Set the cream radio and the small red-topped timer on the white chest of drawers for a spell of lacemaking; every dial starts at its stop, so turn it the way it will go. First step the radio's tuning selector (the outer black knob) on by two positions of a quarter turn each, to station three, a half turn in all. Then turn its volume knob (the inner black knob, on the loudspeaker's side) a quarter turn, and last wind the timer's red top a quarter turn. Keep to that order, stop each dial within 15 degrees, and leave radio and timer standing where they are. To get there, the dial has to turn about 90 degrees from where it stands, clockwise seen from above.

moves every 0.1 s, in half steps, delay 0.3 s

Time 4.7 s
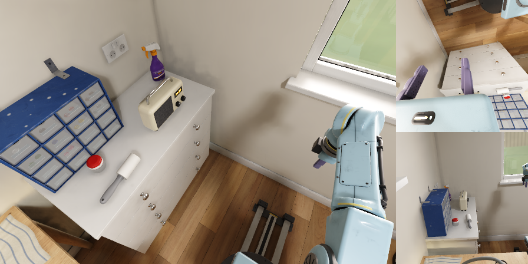C554 R591640316500600500448500415072e557601243

hold
B500496500
B500486500
B500473500
B500461500
B501451499
B501444499
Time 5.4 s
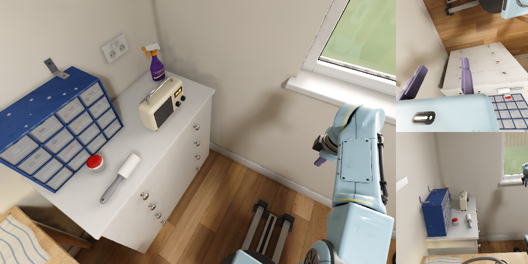C554 R594640321500600500448500415072e560601248

B500442500
B500441500
B500445500
B501452500
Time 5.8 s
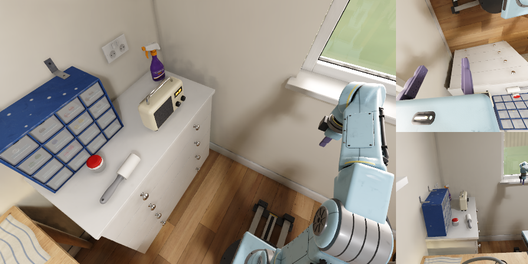C554 R606640341500600500448500415072e572601268

B501462499
B500473499
B500487500
hold
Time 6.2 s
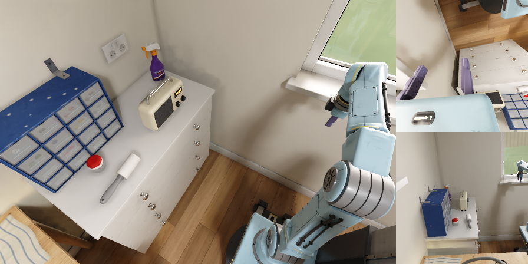C554 R617640360500600500448500415072e584601286

hold
hold
hold
hold
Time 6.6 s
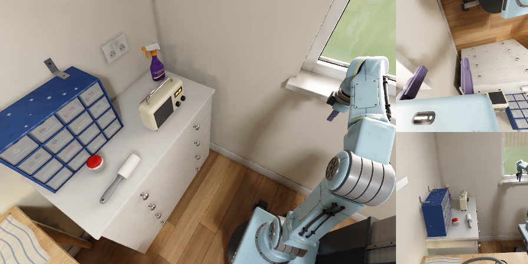C554 R619640362500600500448500415072e585601289

R500496500
R500488500e500488500
R500476500e500474500
R500464500e500462500
R500454500e500458500
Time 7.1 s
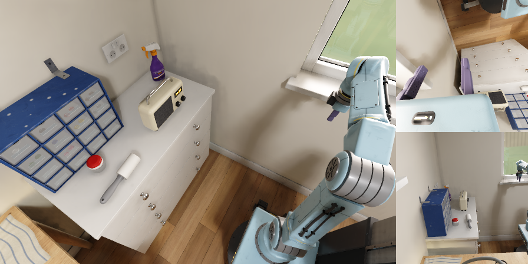C554 R619639362500600500448500415072e585600289

R500446500e501458502
R500452500e501460502
R500460500e500460500
R500460500e500460500
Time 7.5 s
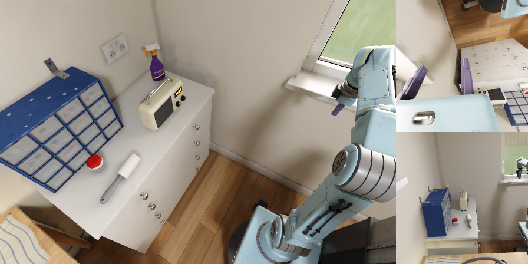C554 R619629362500600500448500415072e585591289

R500462500e500460500
R500462500e500460500
R500460500e500460500
R500462500e500460500
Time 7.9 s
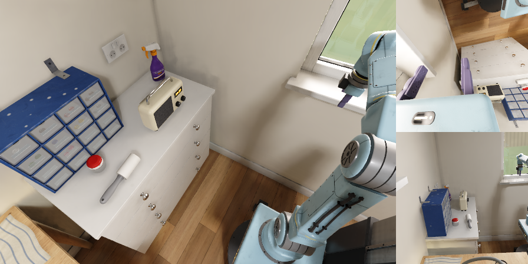C554 R619620362500600500448500415072e585583289

R500460500e500460500
R500460500e500460500
R500462500e500460500
R500462500e500460500
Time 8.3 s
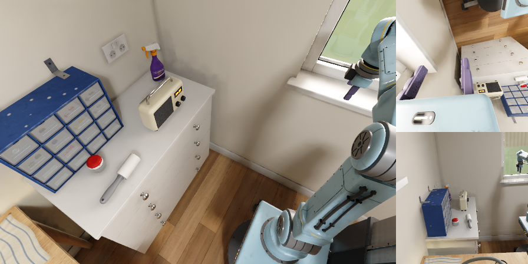C554 R619611362500600500448500415072e585574289

R500460500e500460500
R500460500e500460500
R500468500e499460498
R500480500e499466498
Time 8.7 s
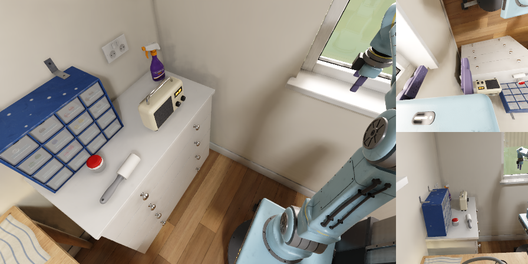C554 R619603362500600500448500415072e585565289

R500490500
hold
hold
hold
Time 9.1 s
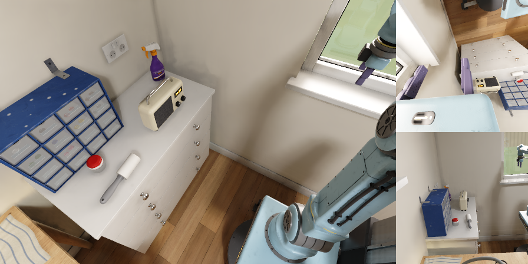C554 R619598362500600500448500415072e585558289

hold
R500500500
R498502501
R494504505501500502500
R487506510501500504500
R484508515502500506500
